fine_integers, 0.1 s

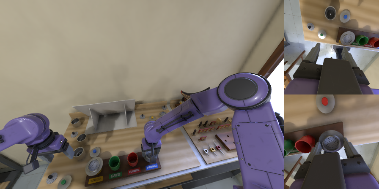R 393 -110 108, 0 0 -100, 1 -100 0, 74. L 388 300 245, 0 0 -100, 0 -100 0, 74. Base. Camera 137 -15 716, 80 -14 -58, -18 -98 0
39350,-11046,10812,31411,164,-7,7361,38797,30019,24536,-31411,49,-49,7359,0,0,0

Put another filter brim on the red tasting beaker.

40460,-12247,13619,31411,162,-10,7361,38792,30008,24543,-31410,49,-51,7359,3,1,1
